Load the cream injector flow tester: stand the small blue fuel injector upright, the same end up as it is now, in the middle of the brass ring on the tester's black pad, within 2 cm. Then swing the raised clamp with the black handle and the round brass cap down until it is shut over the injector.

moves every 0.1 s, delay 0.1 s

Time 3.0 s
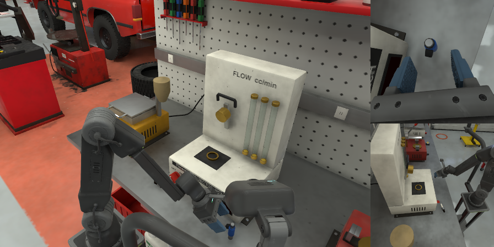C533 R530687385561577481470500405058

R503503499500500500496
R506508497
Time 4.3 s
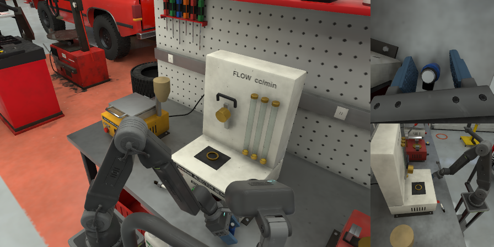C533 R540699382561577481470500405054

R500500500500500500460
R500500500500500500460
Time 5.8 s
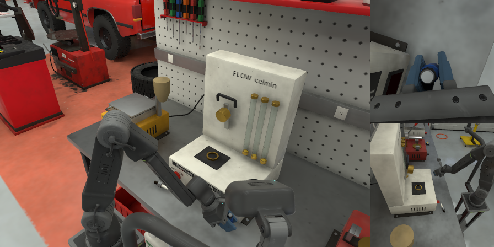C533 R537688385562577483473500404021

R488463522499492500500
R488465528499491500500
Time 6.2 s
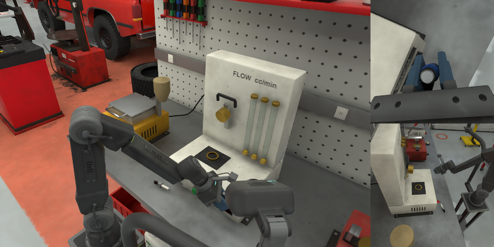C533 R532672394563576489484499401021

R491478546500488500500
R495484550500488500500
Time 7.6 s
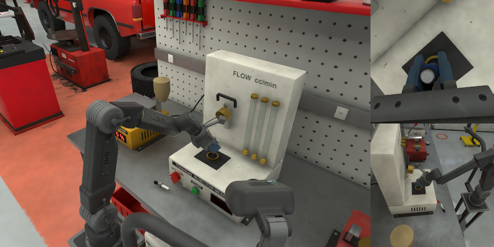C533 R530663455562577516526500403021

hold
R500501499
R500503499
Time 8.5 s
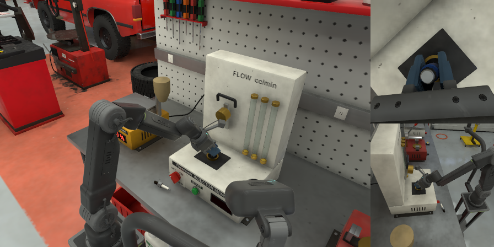C533 R529668455562577516525500403021

hold
R500501500500500500525
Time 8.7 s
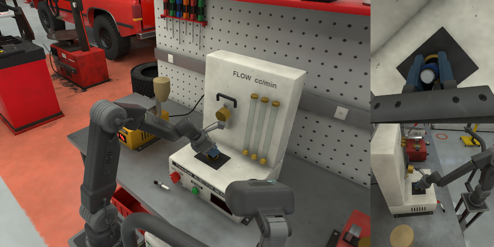C533 R529668455562577516526500403021

hold
hold
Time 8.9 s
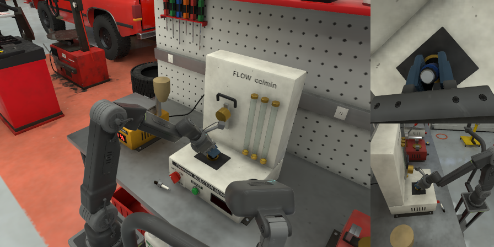C533 R529668455562577516526500403022

hold
hold
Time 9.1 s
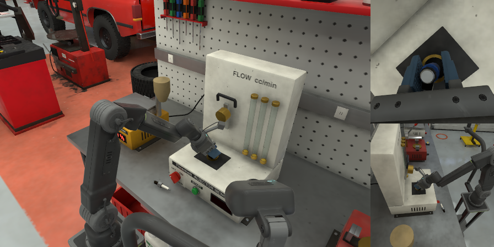C533 R529669455562577516526500403035

hold
hold
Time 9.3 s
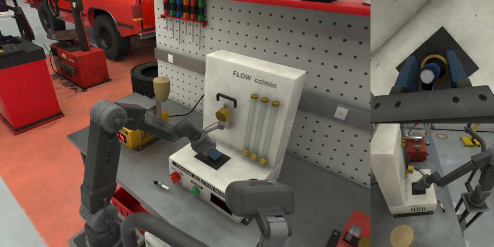C533 R529669455562577516526500403046

hold
R497496499
R493491498
R487481497
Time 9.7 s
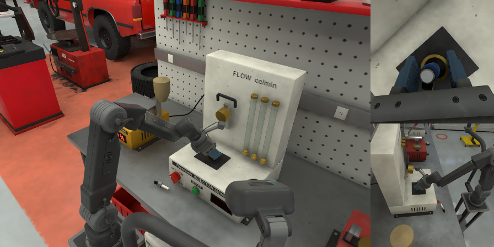C533 R528667455562577516525500403046

R483470495500500500486
R483460494502502502500
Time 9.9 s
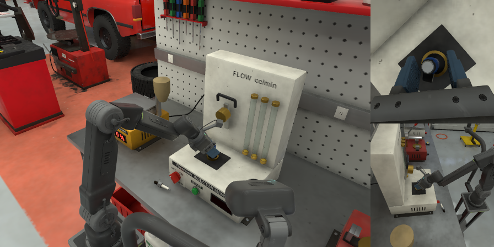C533 R525663454562576516526500403046

R487455493505504503500
R492458494508507506500
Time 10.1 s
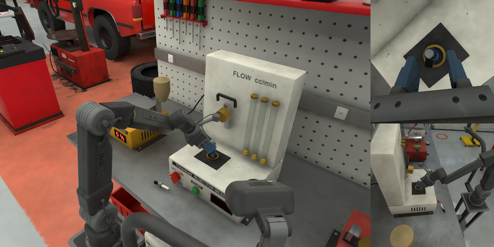C533 R522654453561577517524503403046

R497464495511510508500
R501470497512512508500
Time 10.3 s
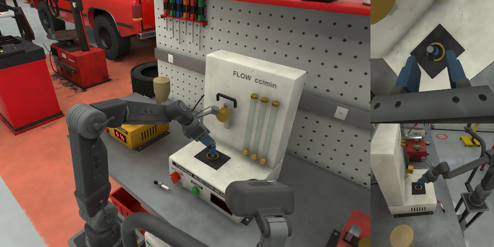C533 R520645451559579519518510402035

R503472498513512508500
R503472498513512509500
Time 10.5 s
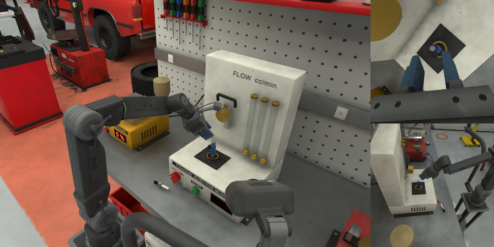C533 R521640451557580521511518402032

R502472499513512509500
R502473500513512508500
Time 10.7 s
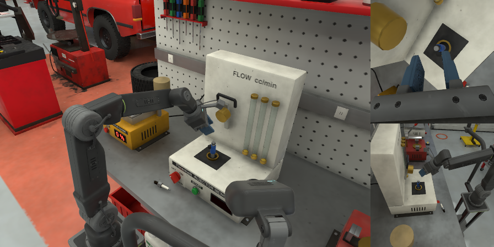C533 R521633450553581524498530405032

R504474501513512508500
R505474502513512509500
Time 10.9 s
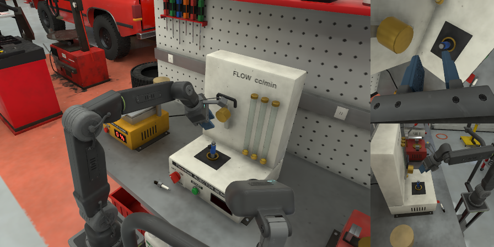C533 R522629450551582527491536407032

R506475503513512509500
R507476504513512508500
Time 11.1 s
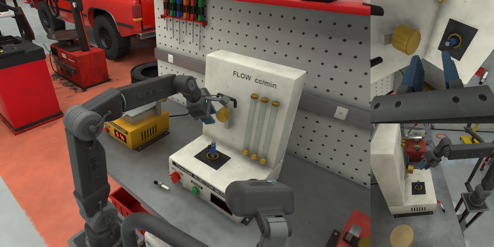C533 R523622451548582532477546414032

R508476505513512508500
R508477507513511508500
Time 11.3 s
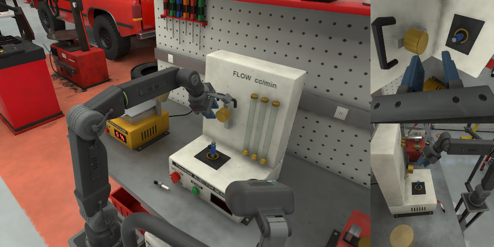C533 R524618452546582534470551420032

R509478509512511508500
R512478513511511508500
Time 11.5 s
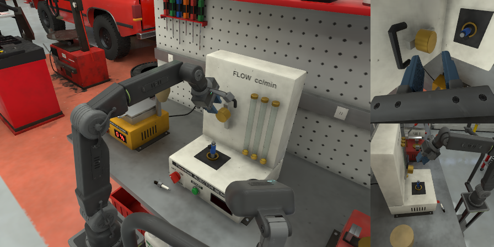C533 R526613453544581538460556428032

R516480516510509507500
R518490518507505504500
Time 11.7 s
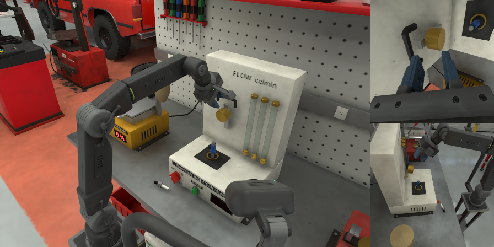C533 R528608455543580542451559436032

R518501519503503501500
R516512518501501500500
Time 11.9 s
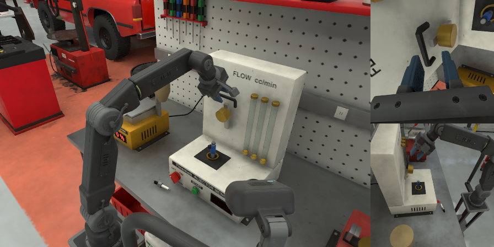C533 R532606459542579544446561442032

R513517515
R510517511
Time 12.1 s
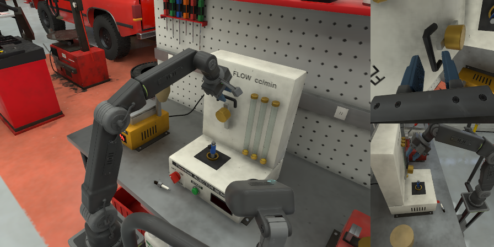C533 R536609464542579544445561443032

R507513507
hold
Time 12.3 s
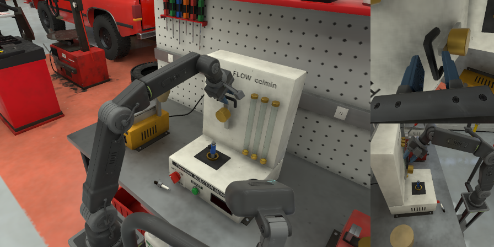C533 R538612466542579545446561443032

R501502501
hold
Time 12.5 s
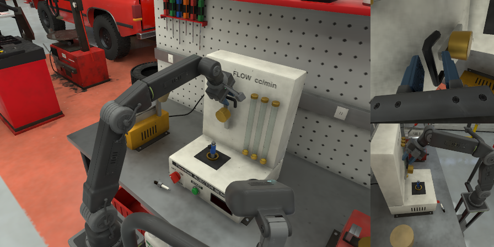C533 R539613466542579545446561443032

R500500500500500500478
hold
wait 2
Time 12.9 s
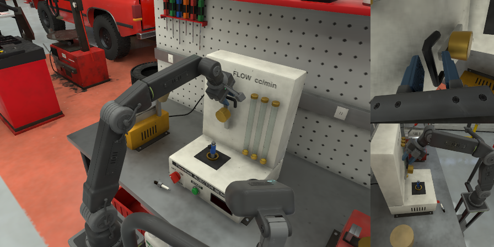C533 R539613466542579545446561443032

hold
hold
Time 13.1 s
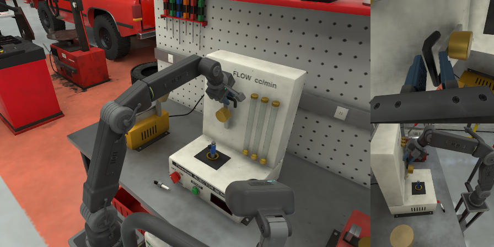C533 R539613466542579545446561443015

hold
R500500500500500500497
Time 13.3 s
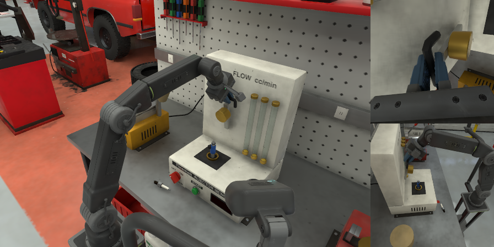C533 R539613466542579545446561443012

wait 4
R497500498
R494501495
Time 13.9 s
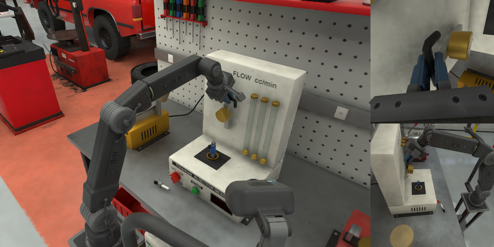C533 R538613466542579544446561443012

R490502490501501499500
R486505486502500499500
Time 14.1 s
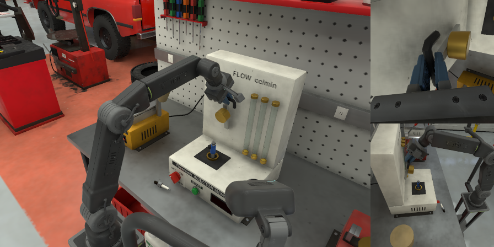C533 R537614464543578545446562443012

R482509482502500499500
R479514480502500499500
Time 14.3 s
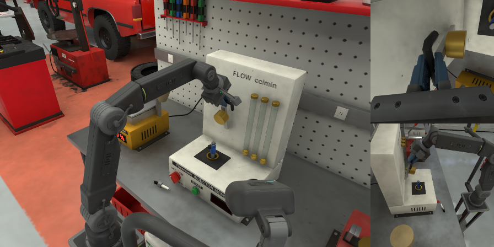C533 R534615461544577546447563444012

R478519478503500498500
R478523478503500498500
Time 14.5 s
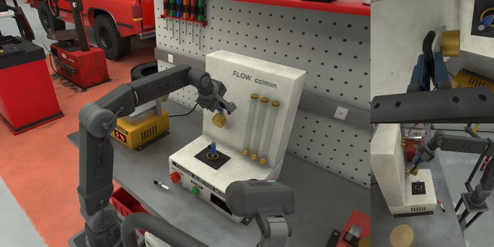C533 R530618457545576547448565445012

R479526479502500499500
R481528481502500499500
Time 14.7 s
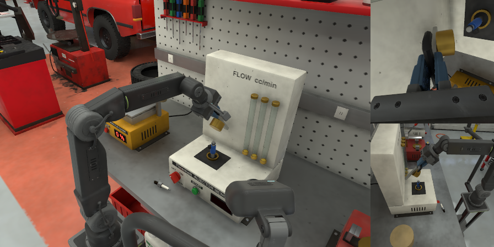C533 R525623452547574549449567446012

R483530484503500498500
R486531486503500498500
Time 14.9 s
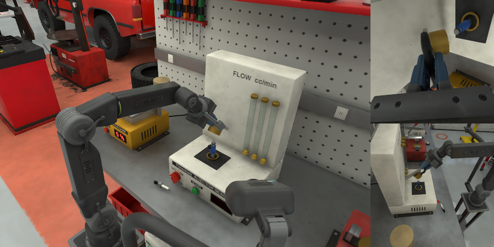C533 R521630448548572550451570448012

R489531489502500499500
R491529492502500499500
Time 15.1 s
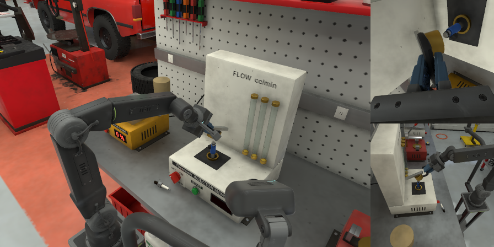C533 R519635446549570551452571449012

R493526494
R495523496501500499500
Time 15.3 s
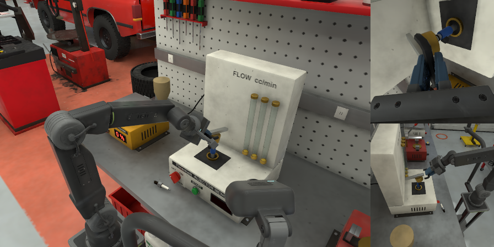C533 R517642444550569552453572450012

R497519498501500499500
R498515499501500500500
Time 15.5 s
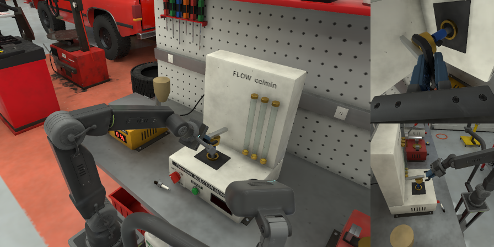C533 R517647443551568553454573450012

R498511500501500500500
R499509500
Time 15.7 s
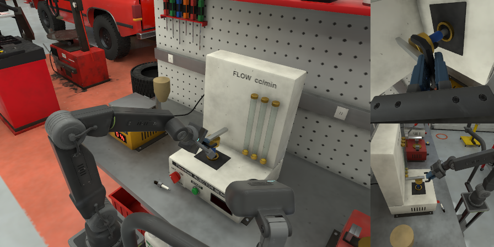C533 R516649443551567553454574451012

R499507500
R499505501
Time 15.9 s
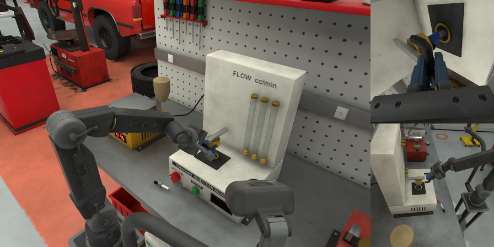C533 R516650443551567553454574451012

R500504501
R500503501
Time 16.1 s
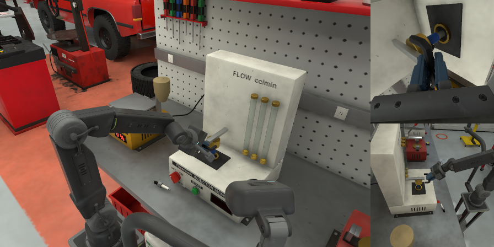C533 R516651443551567554454574451012

hold
hold
R500500500500500500500
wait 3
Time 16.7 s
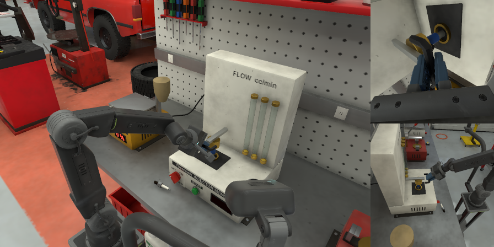C533 R516651443552567554454574451012

R500500500500500500518
hold
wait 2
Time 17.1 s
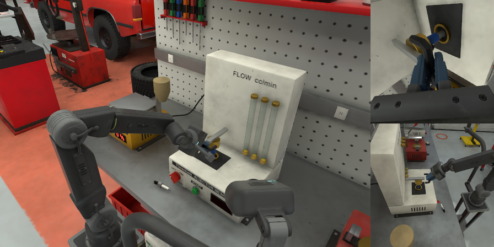C533 R516651443552567554454574451015

hold
hold
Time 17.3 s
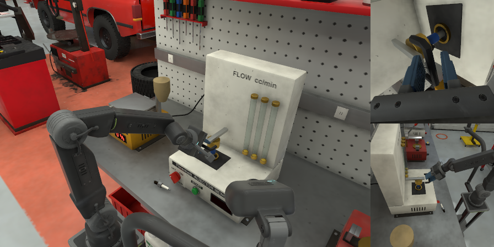C533 R516651443551567554454574451030

R499500499
R497499498
R494495494
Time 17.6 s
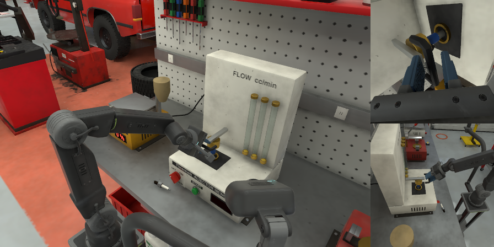C533 R516651443552567554454574451030

R490489490
R486482485500500501540
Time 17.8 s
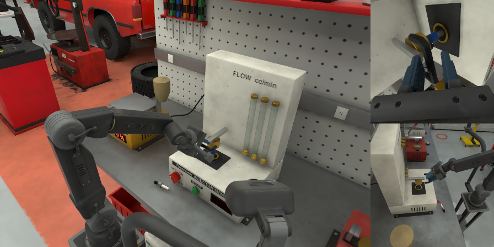C533 R514650441552567554454574451030

R482476481500500501540
R480474479500500500540
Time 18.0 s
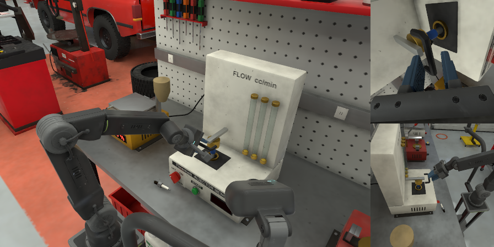C533 R512647439551567554454574451030

R482476480500500500540
R486482484500500500540
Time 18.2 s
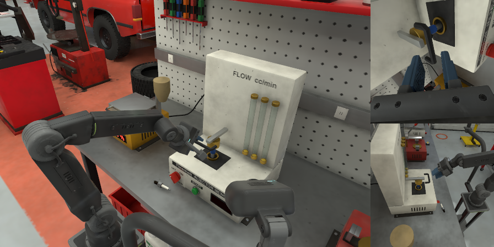C533 R507640433551567554454574451035

R492488490500500500540
R496494495500500500540
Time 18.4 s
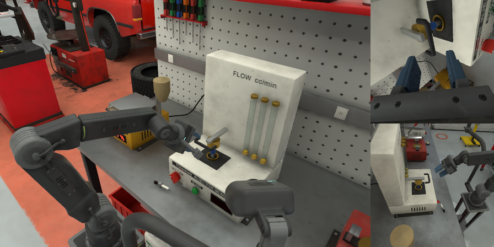C533 R504636430551567554454574451053

R498497498500500500536
hold
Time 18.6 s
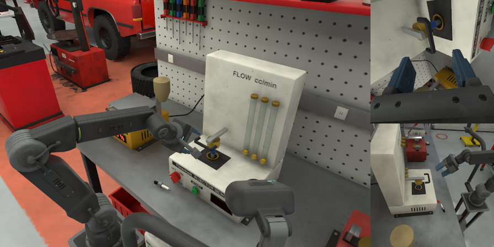C533 R504636430551567554454574451067

R500500500
hold
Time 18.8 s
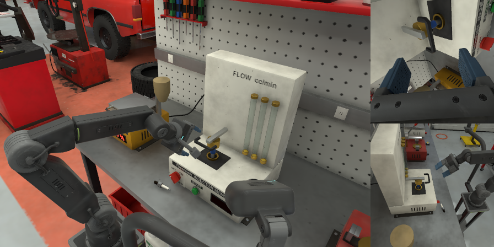C533 R503635429551567554454574451085

hold
hold
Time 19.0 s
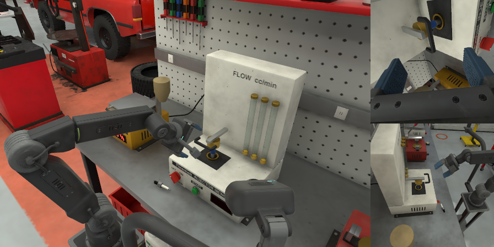C533 R503635429551567554454574451094

hold
hold
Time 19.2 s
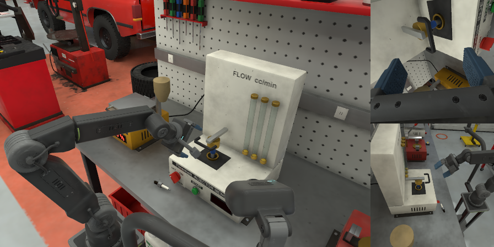C533 R503635429551567554454574451094

hold
hold
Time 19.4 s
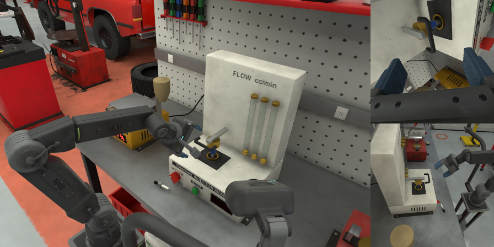C533 R503635429551567554454574451094

hold
hold
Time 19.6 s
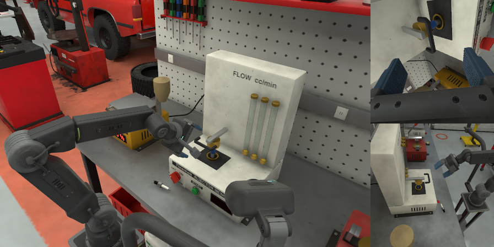C533 R503635429551567554454574451094

done
